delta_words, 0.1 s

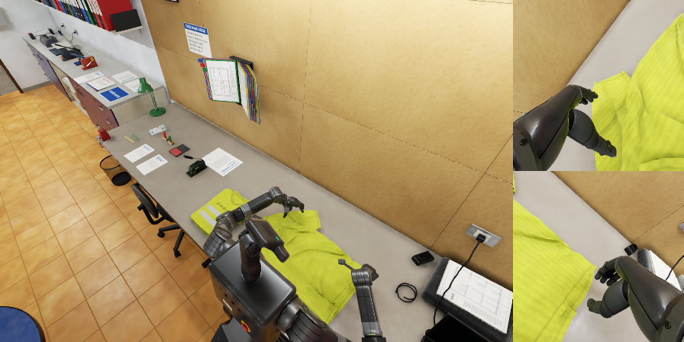R 435 1276 588, 0 100 0, 71 0 70, 42, tips 15 18 124, 21 75 125, 4 75 125, -13 76 121, -28 78 110. L 151 1276 997, 0 100 0, -94 0 -34, 96, tips 15 12 123, 21 -106 124, 4 -106 125, -13 -107 122, -28 -105 102. Base. Camera 1359, -4 68 74, 100 6 0

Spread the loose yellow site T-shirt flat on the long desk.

R right 3 down 2 away 5 tipaway 0 close 5t500504500i500495500m500496500r500495500l500497500 L right 9 down 2 away 3 ccw 1 close 2t500489502i500505501m500506500r500505500l500504502 B500500500
